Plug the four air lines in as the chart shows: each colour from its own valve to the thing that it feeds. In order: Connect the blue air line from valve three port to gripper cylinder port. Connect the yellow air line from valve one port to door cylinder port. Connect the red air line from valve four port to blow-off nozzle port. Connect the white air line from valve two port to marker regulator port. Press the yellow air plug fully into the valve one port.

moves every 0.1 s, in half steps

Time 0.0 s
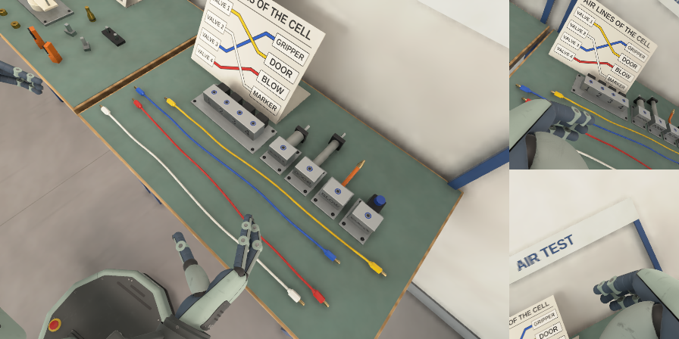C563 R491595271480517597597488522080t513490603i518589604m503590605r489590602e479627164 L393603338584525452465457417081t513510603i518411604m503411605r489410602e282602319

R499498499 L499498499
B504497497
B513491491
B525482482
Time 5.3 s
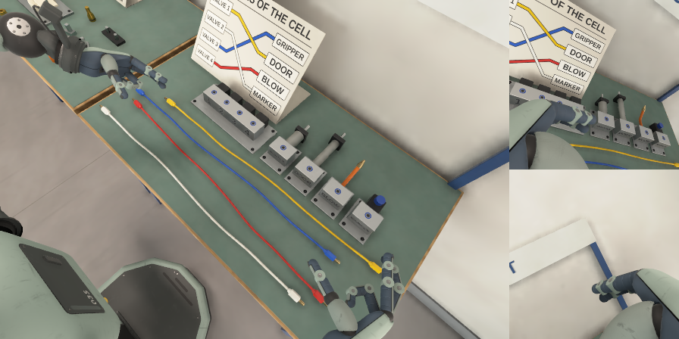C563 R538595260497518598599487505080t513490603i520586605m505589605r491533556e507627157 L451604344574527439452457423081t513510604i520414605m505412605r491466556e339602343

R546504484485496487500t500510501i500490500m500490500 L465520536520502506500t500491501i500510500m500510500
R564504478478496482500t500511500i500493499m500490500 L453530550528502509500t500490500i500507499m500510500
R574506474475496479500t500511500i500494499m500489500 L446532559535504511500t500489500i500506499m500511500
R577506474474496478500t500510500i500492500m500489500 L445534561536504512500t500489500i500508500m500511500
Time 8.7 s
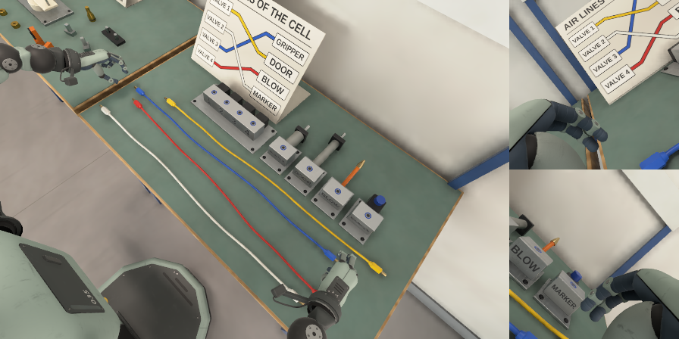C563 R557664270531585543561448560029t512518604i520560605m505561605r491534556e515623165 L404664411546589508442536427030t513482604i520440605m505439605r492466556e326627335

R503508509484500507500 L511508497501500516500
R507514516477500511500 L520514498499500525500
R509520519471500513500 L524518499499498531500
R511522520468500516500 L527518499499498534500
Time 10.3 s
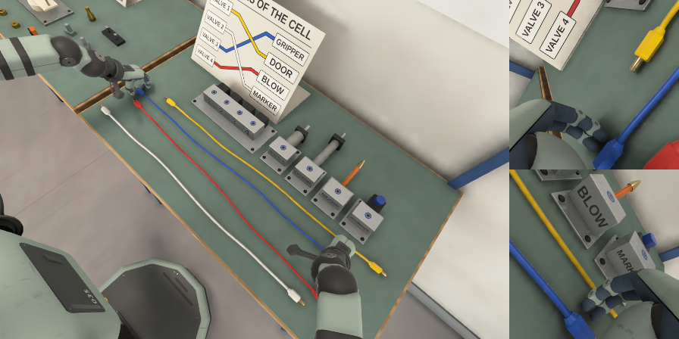C563 R561682279507599492568501574029t512518604i520560605m505561605r491534556e529606202 L415681411492599506434500425030t513482604i520440605m505439605r492466556e351607351

Li499499500
hold
L500500497
Ri500501500 L500502497
hold
Li501500500
L499502499
hold
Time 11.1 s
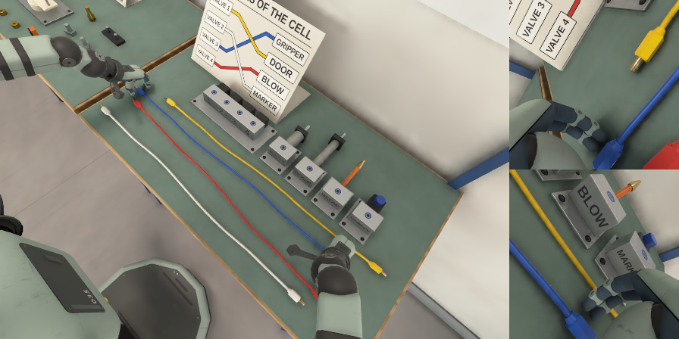C563 R561682279507599492568501574030t512518604i520560605m505561605r491534556e529606202 L415681412493600507434500425030t513482604i520440605m505439605r492466556e351607351

Rt500501500i500499500m500498500 Lt500499500i500501500m500502500
Rt500504500i500496500m500495500 Lt500496500i500504500m500505500
Rm500495500 Lm500505500
Rt500504500i500496500m500495500 L499502496t500496500i500505500m500505500
Rt500503500i500495500m500495500 Lt500497500i500505500m500505500
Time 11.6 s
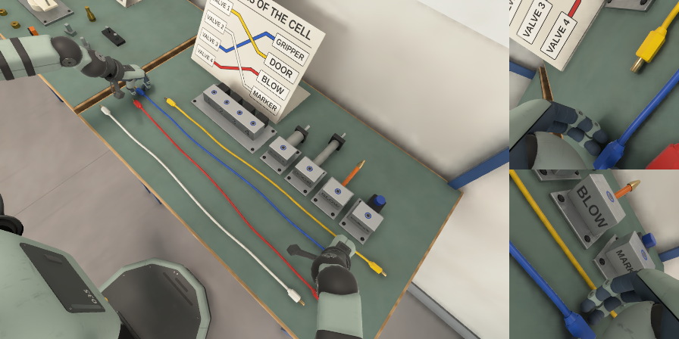C563 R562682279507599492568501574023t512522604i520559605m505555605r491534556e529606202 L416681412493600507434500425023t513478604i520441605m505445605r492466556e351607351

Rt500503500i500495500m500495500 Lt500497500i500506500m500505500
Rt500503500i500494500m500495500 Lt500497501i500506500m500505500
Rt500503501i499493500m500495500 Lt500497500i500507499m500505500
Rt500499500i499492499m500500499 Lt500501500i500508499m500500499
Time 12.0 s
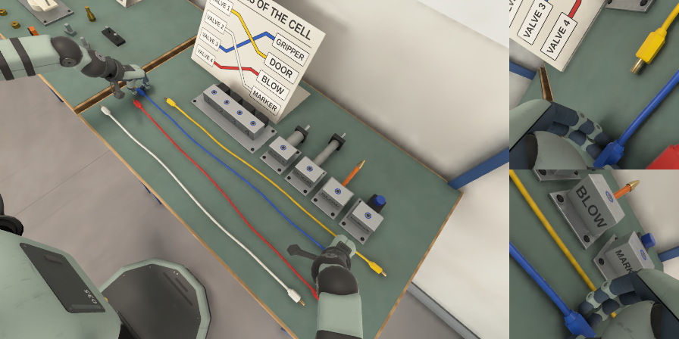C563 R562681279508599492568500574017t512523605i520556606m505551606r491534556e529606202 L416681412493600507434500425016t513476605i520445606m505449606r492466556e351607351

R497502497i499491499 Li500507499m500500499
Ri500493499 Li500506500
Rt500503500i500499500m500499500 Li500506500
Rt501508499i500498499m500497500r500500499 Lt500496499i499502499m500501500
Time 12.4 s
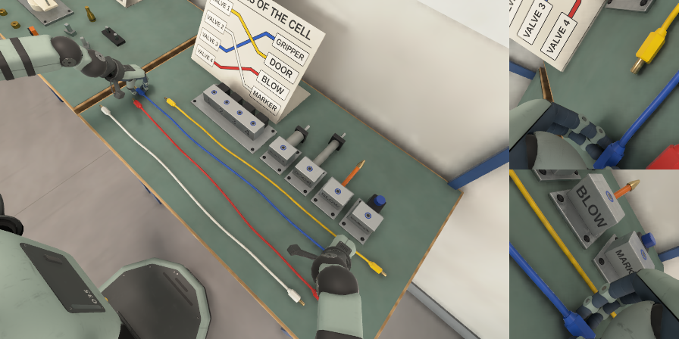C563 R562682279507599492568501574015t512522605i520550606m505551605r491534556e529606202 L416681412493600507434500425016t513478605i520450606m505449605r492466556e351607351

Rt501511497i499496498m500496498r500500497 Lt501491498i499503498m500503499r500500498
Rm500496498 Lt501489498i499504498m500504499
Rt501509498i499494498m500495498r500500498 Lt501491498i499506498r500500497
Rr500500498 Lm500504498
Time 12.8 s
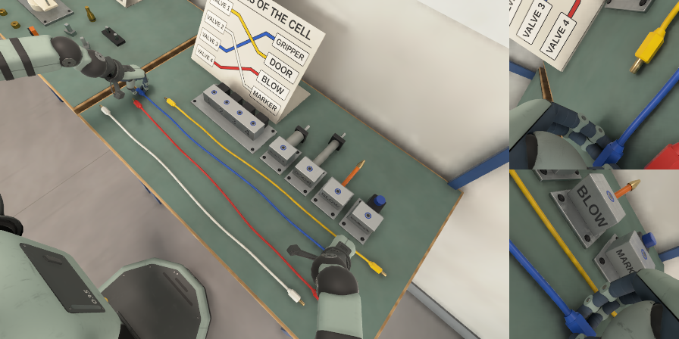C563 R562682279507599492568501574013t513525604i520550605m505550605r491534553e529606202 L415681411493600507434500425013t513475604i520450606m505450605r492466554e351607351

Rr500500498 Lr500500498
Lr500500498
Rt501513496i499494498m499495498r500500498 Lt501489497i499507497m499505498r500500498
Rt502519494i498491497m499492497r500500498 Lt502483494i498511496m499508497r500500498
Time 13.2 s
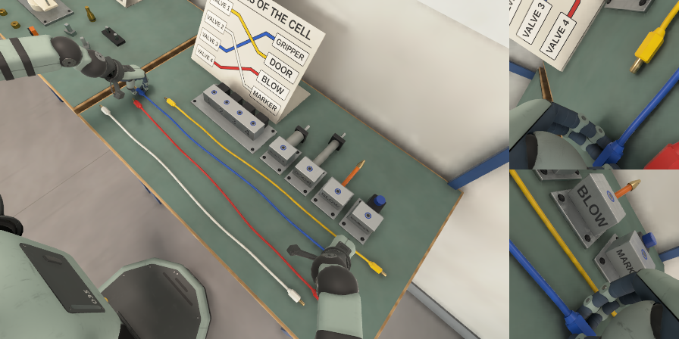C563 R562682279507599492568501574012t512524605i520549605m505550605r492534551e529606202 L415681411493600507434500425012t513475604i520451605m505450605r492466551e351607351

R499498499t503522492i498490496m499490496r500500498 L497500497t502480493i498511496m499509496r500500498
R496486501r500501498 L502488496t502479493r500500498
R493472504i498490496r500501498 L503474494t502480493r500499498
R491458505 L506458492e503492500
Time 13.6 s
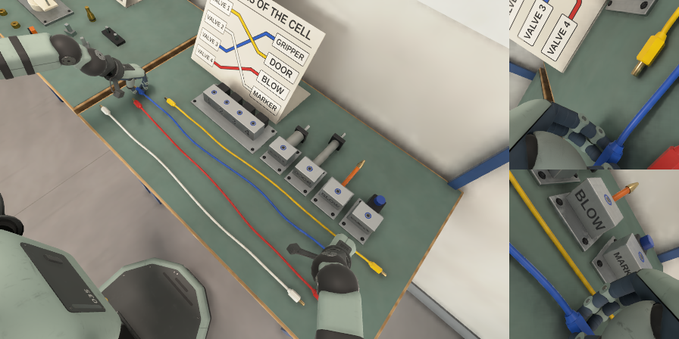C563 R561679279507599492568501574011t513525604i520549605m505549605r491535548e529605202 L416679411492599506434500425011t513475604i520451605m505451604r492466549e351606351

R491454505 L506454489
R493470504t502521492r500501499 L504468493t502480493i498512495m500508497r500499499
R497490500
hold
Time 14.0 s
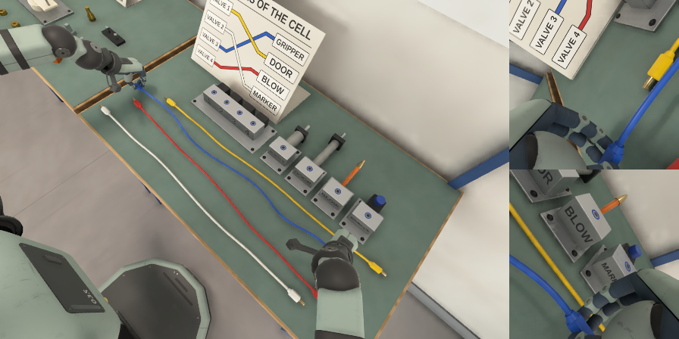C563 R560673280507599492568501574011t513525604i519549605m505549605r491536547e528602202 L417672410492599507434500425009t513473604i521452605m505452604r492464547e350605350

hold
hold
L499512496
L499526496
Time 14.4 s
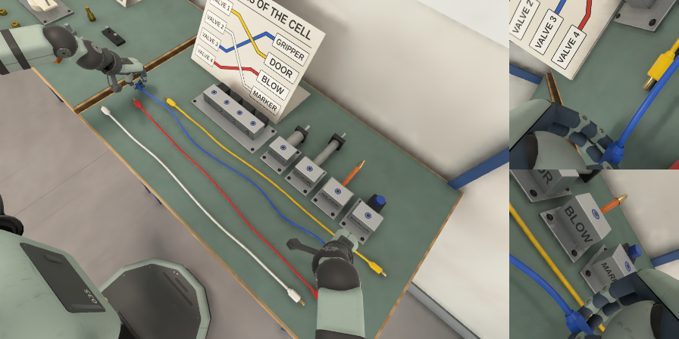C563 R560673280507599492568501574011t513525604i519549605m505549605r491536547e528602202 L417673410492599506434500425009t512473604i521452605m505452604r492464547e350605350

L499532499
L499524499t502485495i497509497m500506497
L500512497t501495499i499503499m500502499
Lt500501500i501500500m500499500
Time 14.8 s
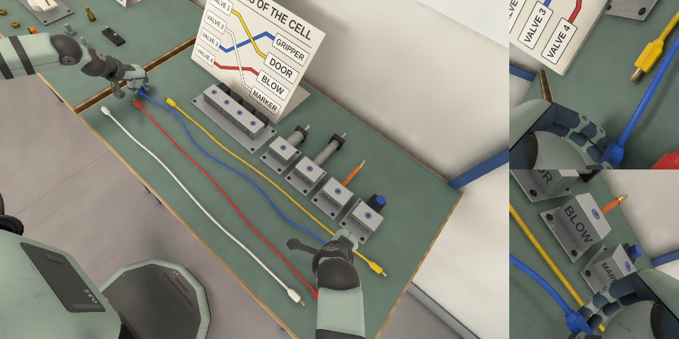C563 R560673280507599492568501574011t513525604i519549605m505549605r491536547e528602202 L417679410492599506434500425009t513474604i521451605m506452604r492464547e351607351

Li501500500
L499498499i500499500m500499500
Rt501521492 Lt500500499m500499500
Lt500503500i500497499m500497500
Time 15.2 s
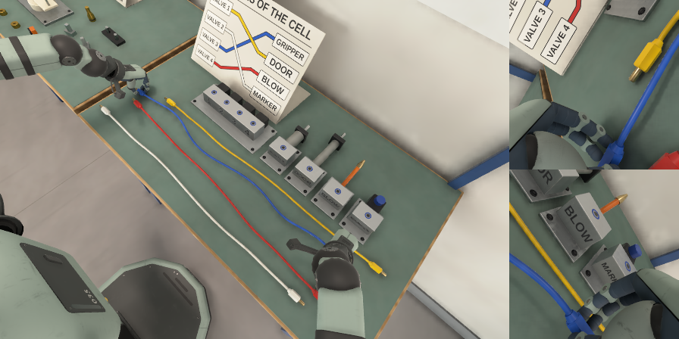C563 R560673280507599492568501574011t513525604i519549605m505549605r491536547e528602202 L417679410492599506434500425013t512476604i522449606m505451604r492464547e351607351

Lt500506500i500492499m500492500r500501502
Lt500509500i499488499m500490501r500501504
Lt500505500i499492500m500492501r500501504
Lt500501500r500501505
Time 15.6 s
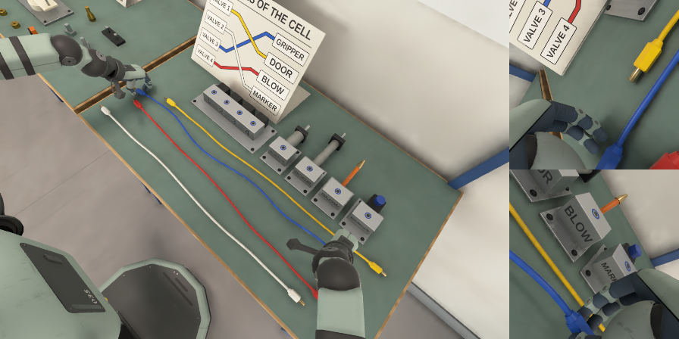C563 R560673280507599492568501574011t512525604i519549605m505549605r491536547e528602202 L417679410492599506434500425030t512483604i521439605m505441605r492465551e351607351

Li499500501r500501504
Lm500499500r500501503
Lr500500502
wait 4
L499496499
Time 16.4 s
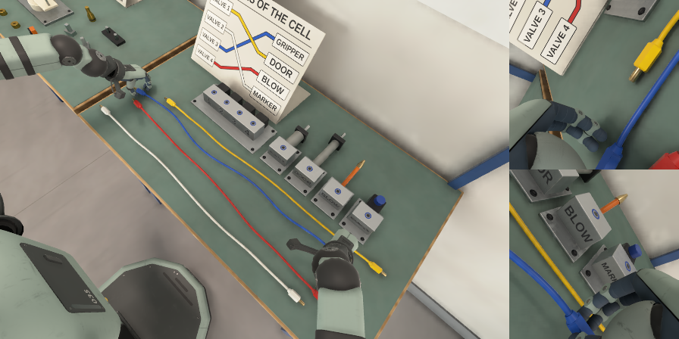C563 R560673280507599492568501574011t512525604i519549605m505549605r491536547e528602202 L417679410492599506434500425030t512482604i520439606m505439605r492466555e351607351

L499478499
L499460499
L494452500
L487450504
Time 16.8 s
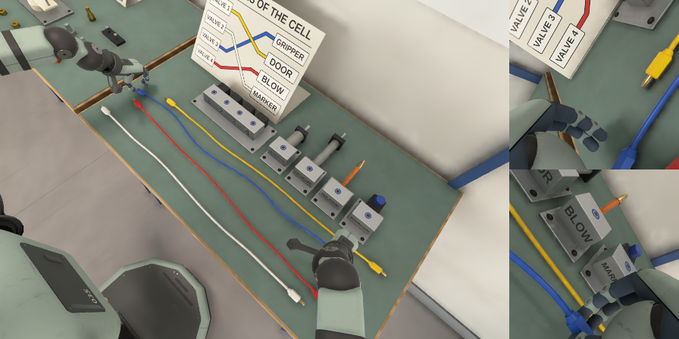C563 R560673280507599492568501574011t512525604i519549605m505549605r491536547e528602202 L416672410492600506434500425030t512482604i520439606m505439605r492466555e350605350

L484448507
L484452507500498503500
L490468504
hold
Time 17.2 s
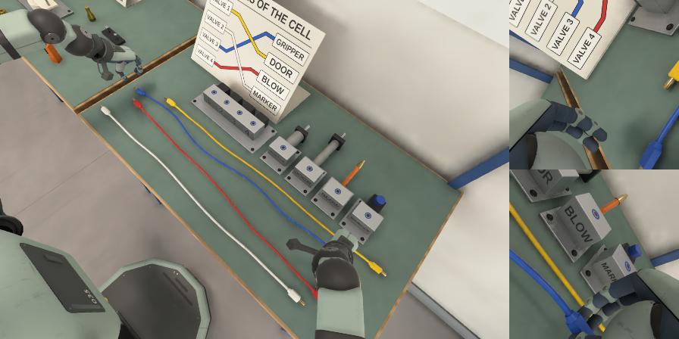C563 R560673280507599492568501574011t512525604i519549605m505549605r491536547e528602202 L414663412491599506434499425030t512482604i520439606m505439605r492466555e349602349

Rt500521492
hold
hold
hold
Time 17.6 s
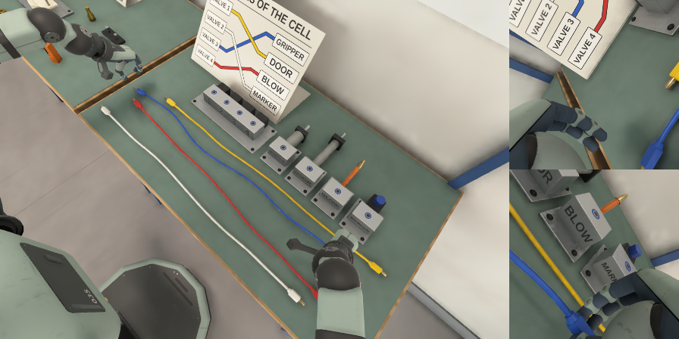C563 R560673280507599492568501574011t511526604i519549605m505549605r491536547e528602202 L414663412491599506434499425030t512482604i520439606m505439605r492466555e349602349

L503516497501494499500
L506536497501486499500
L509554497500480500500
L511562497500476500500
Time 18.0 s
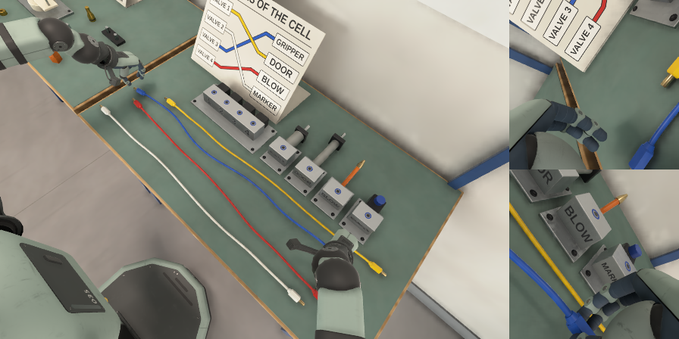C563 R560673280507599492568501574011t511526604i519549605m505549605r491536547e528602202 L415670412491599506441499419030t512482604i520439606m505439605r492466555e351603350

L509556497501482499500
L503542497e515518510
L500526497e505516506
L497518497500500500500
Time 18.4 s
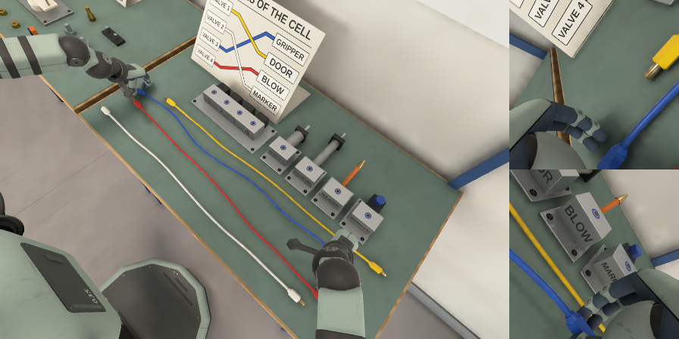C563 R560673280507599492568501574011t511526604i519549605m505549605r491536547e528602202 L416680412491599505448500414030t512482604i520439606m505439605r492466555e354606352

L499508499
hold
hold
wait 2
L497500497t500499500i500502500m500502500
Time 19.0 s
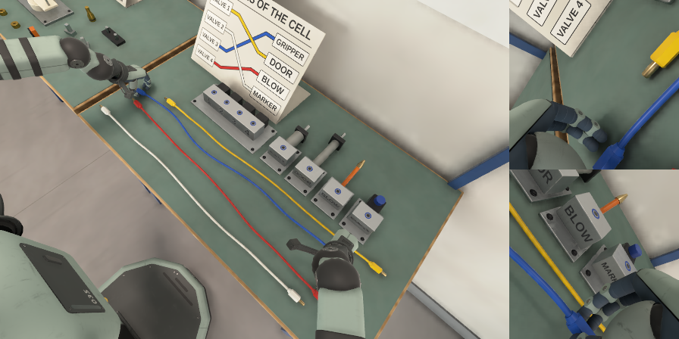C563 R560673280507599492568501574011t511526604i519549605m505549605r491536547e528602202 L416681412491599505448500414030t512482604i520440605m505439605r492466555e355607352

Lt500495500i500505500m500505500
Lm500505500
Lt500496500i500506500m500505500
Lt500496500i500507500m500505500
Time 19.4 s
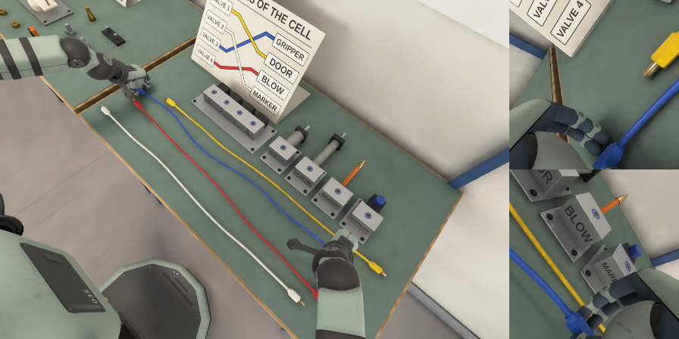C563 R560673280507599492568501574011t511526604i519549605m505549605r491536547e528602202 L416681412491599505448500414021t512478604i520443606m505445605r492466555e355606352

Rt502521492i499491497m500490495 Lt500496500i500507499m500505500
Li500508499m500506500
Lt500501500i500507499m500501499
Lt500499500i500501500m500502499
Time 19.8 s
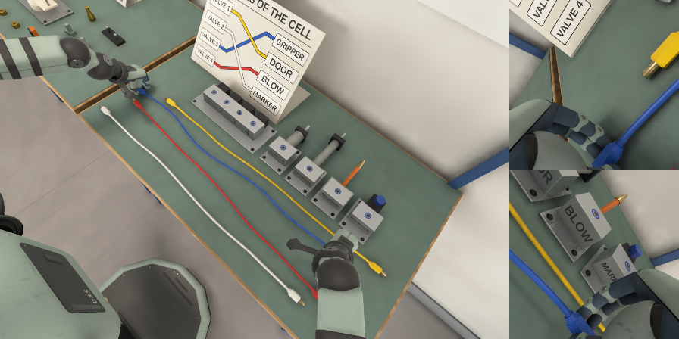C563 R560673280507599492568501574011t512526604i520549605m505549605r491536547e528602202 L416681412491599505448500414015t512476605i520449606m506449606r492466555e355606352

Lt501493498i499502499m500503498r500500499
Lt501489497i499503498m499504498r500500497
Lt501491498
Li499504499m500505499r500500498
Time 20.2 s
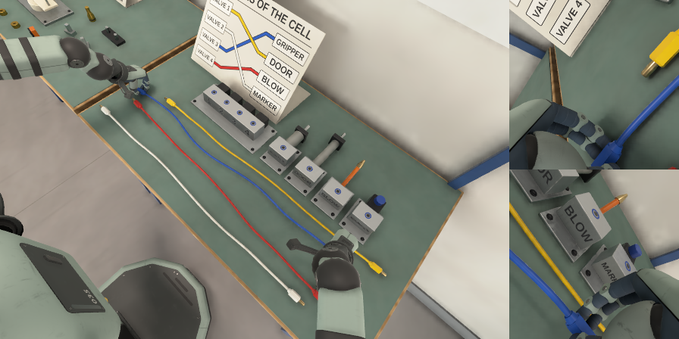C563 R560673280507599492568501574011t512526604i520549605m506549605r491536547e528602202 L416681412491599505448500414013t513475604i520450605m505449605r492466553e355606352

Lr500500498
Lr500500498
Lt501489497i500505499m499505498r500500498
Lt502483494i499508497m499508496r500500498
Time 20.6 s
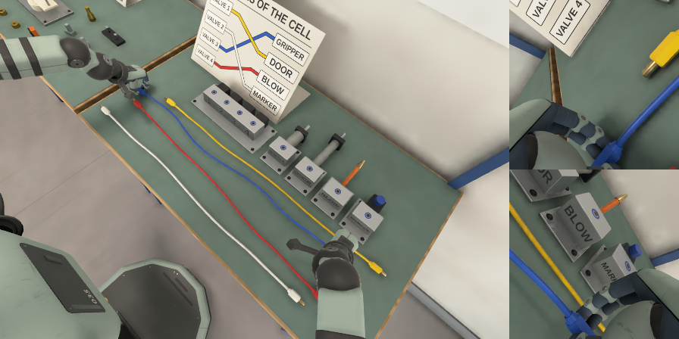C563 R560673280507599492568501574011t512526604i520549605m506549605r491536547e528602202 L416681412491599505448500414012t513474604i520450605m505449605r492466550e355606352

L499498499t502479492i499509496m499510495r500500498
Rt503521493 L500488497t502479492i498510496r500499498
L503474494
L509458492r500499499
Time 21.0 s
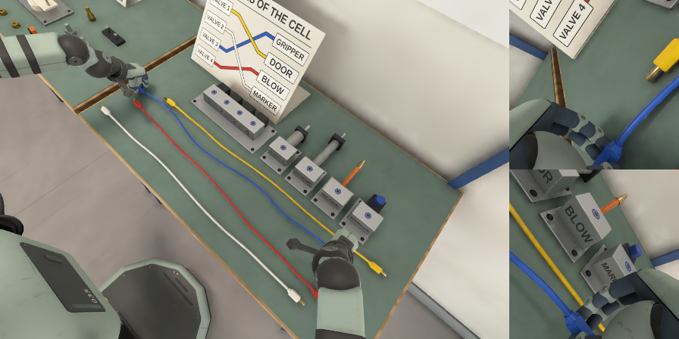C563 R560673280507599492568501574011t512525605i520549605m506549605r491536547e528602202 L417678411491599505448499414011t513474604i519451605m505450605r492465548e354606352

L507452490i499509497m500510496r500499499
L504468493
L502488496
hold
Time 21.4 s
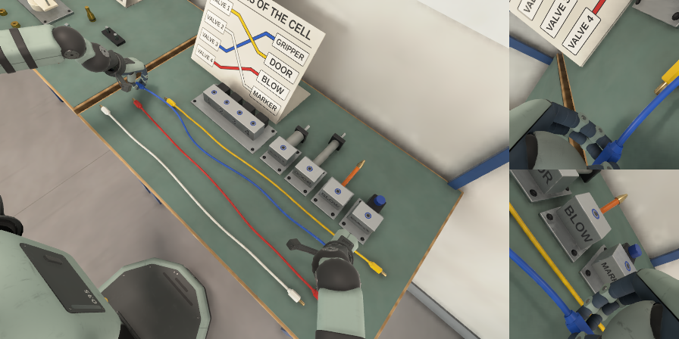C563 R560673280507599492568501574011t512525605i520549605m506549605r491536547e528602202 L418672410491599505448500415011t513474604i520451605m506450605r492464547e354603351

hold
R501486504507504504500 L506486500496496493500
R505472509512508510500 L513470502492494486500
R510454513521512516500 L523454503486492480500
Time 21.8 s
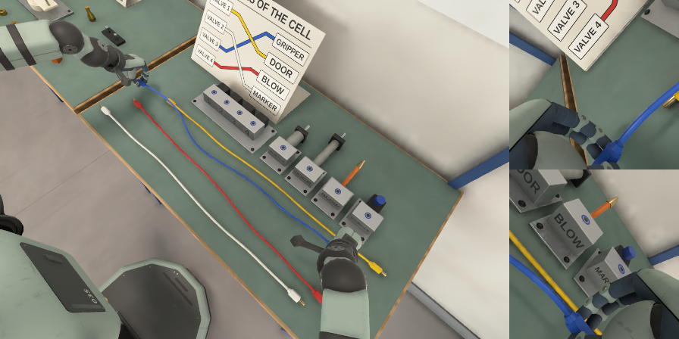C563 R561669282502600498570500571011t512525605i520549605m506549605r491536547e528602202 L420668411498600501451499413011t513474604i520451605m506450605r492464547e354602351

R511444517525514521500 L531444507484488474500
R514440520526516522500 L534440507481488471500
R514440520526516522500 L534438507481488471500
R512440522529516522500 L532440508482488470500
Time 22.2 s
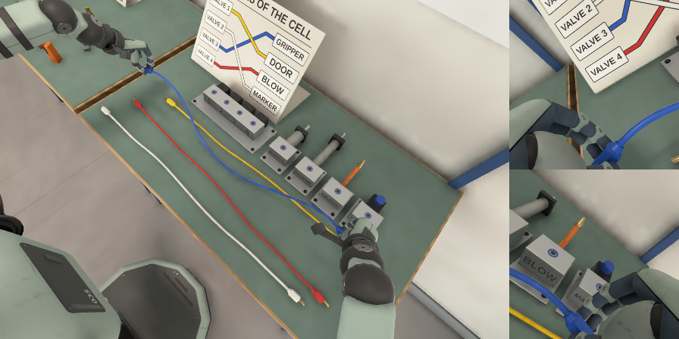C563 R563657288487597518578499562011t513525605i520549605m506549605r491536547e527600199 L428656412519597488458497409010t513474604i520451605m506450605r492464547e357600351

R512440522529516522500 L531440507482486470500
R512440519526516522500 L532440505481486471500
R512440519526516522500e501506501 L532440505481488471500
R511442520529516522500 L534442507482488470500
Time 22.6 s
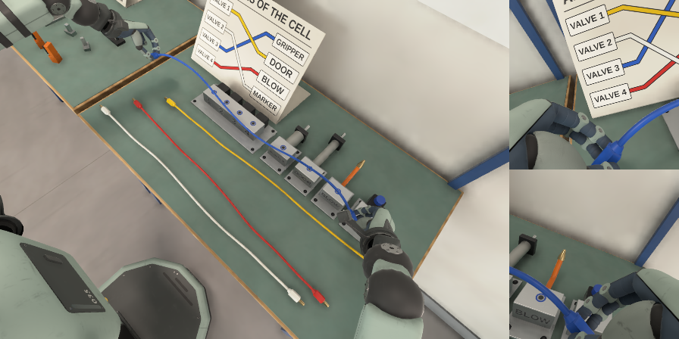C563 R566644293474588539585502552011t513525605i520549605m506549604r491536547e527600199 L436643414541588477466492406010t513474604i520451605m506450605r492464547e360598351

R511446520529516522500 L534444504482488470500
R506452521528516521500 L540454495482488470500
R502464523526516522500 L546468487482486470500
R499478525528516523500 L552484476481486471500
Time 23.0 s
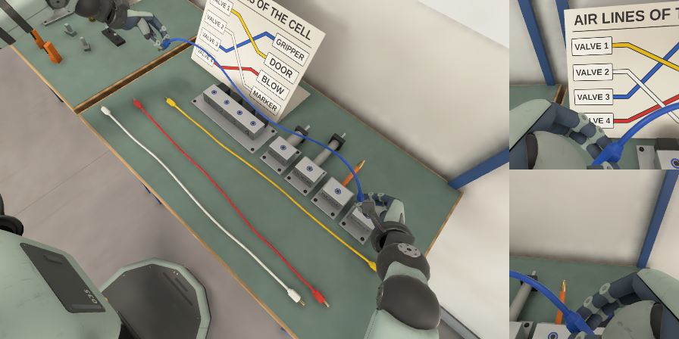C563 R567634299467573559590507542011t513525605i520549605m506549604r491536547e527601198 L446634412562573471473486405010t513474604i520451605m506450605r492464547e362598352

R495490527529516522500 L557494471481488471500
R491496528528516521500 L560496468482488470500
R489496527526516522500 L559496466482488470500
R489496527528516523500 L558496468482488470500e507532510
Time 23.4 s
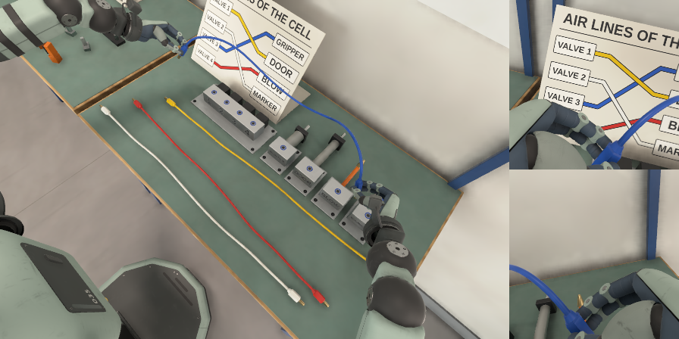C563 R565633306464554576593515533011t513525605i520549605m505549604r491536547e528606198 L460632406578554469477478405010t513474604i520451605m506450605r492464547e361603353

R491496528529516522500 L558498468482488470500t502479492m498509497
R489496529528516521500 L558498468482486470500
R489498529528516521500 L558500465485486473500
R485502525524520513500 L551508460494480479500
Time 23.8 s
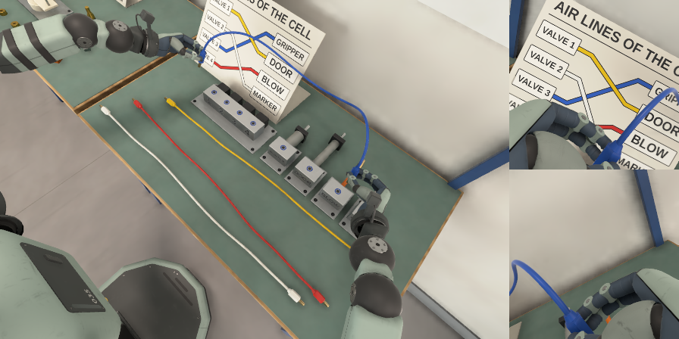C563 R563632313468532589594524525011t513525605i520549605m505549604r491536547e529610198 L473632399590533473482471406010t513474604i520451605m504451605r492464547e363608355

R482506519518524505500t501522492 L542518457503474486500
R477510513513528496500 L535524456510470490500
R471516510509534489500 L532528453514468495500
R471518510506536486500 L532530453514466498500
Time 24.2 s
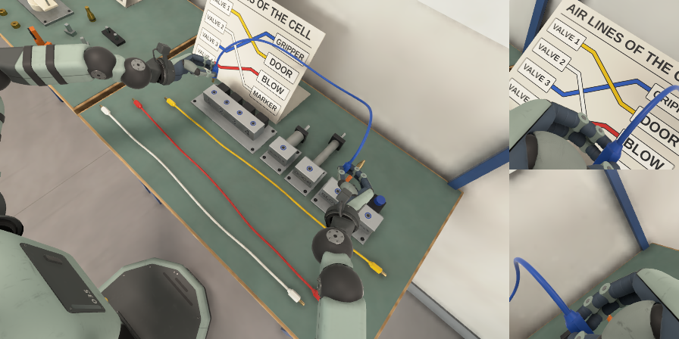C563 R559635317490525596598518505011t513525605i520549605m505549604r491536547e529613199 L481637391596529496502479402010t513474604i520451605m504451605r492464547e367611356

R471520510505536485500e507512540 L534530454516466496500
R473520512505536485500e507518548 L534530454516466496500
R473520512505536485500e505516555 L531530457514466498500e590522503
R477520508506536486500 L524526467513466496500t500479492
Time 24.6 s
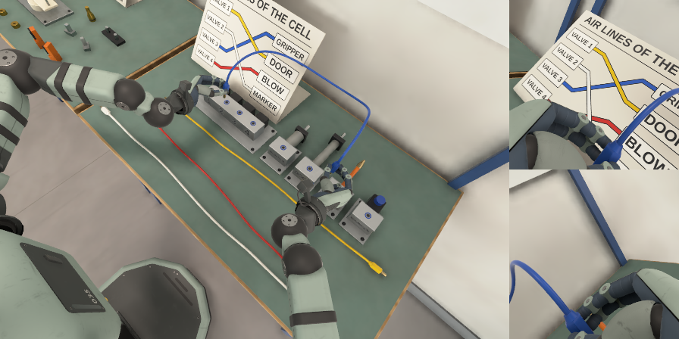C563 R555639319518521596598508480011t513525605i520549605m505549604r491536547e531616208 L488644382594526523527488404010t513474604i520451605m504451605r492464547e382613357

R483524505505536487500 L513528476511464495500
R486526502506536489500 L508524485511464495500
R490528501506538492500 L503526492510464496500
R494528500506538492500 L500528494509464495500
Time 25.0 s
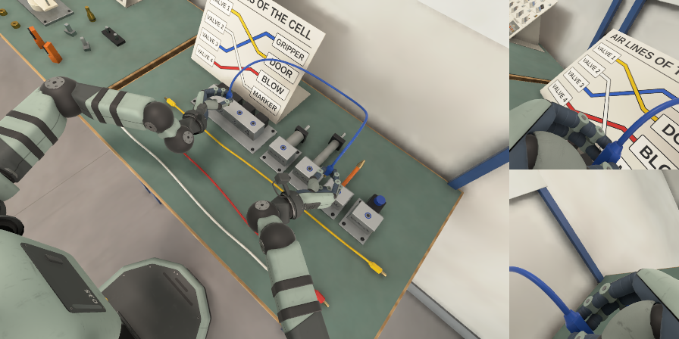C563 R553645320545515588589503454011t513525605i520549605m505549604r491536547e530623221 L490650381585520548550494414010t512474604i520451605m504450605r492464547e398628355

R496528501506538492500 L499528493509464495500
R493522501504530493500 L499522493507470496500
R494516500503522494500 L499514496506478497500
R496506498503512497500 L497504497
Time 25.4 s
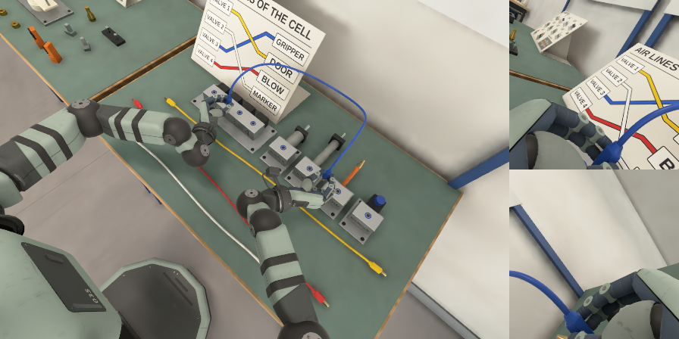C563 R553650320562510578578500438011t513525605i520549605m505549604r491536547e527630231 L490655381574516565566496425010t512474604i520451605m504450605r492464547e406640350

R497500497 L497500497
hold
hold
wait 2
L496498498
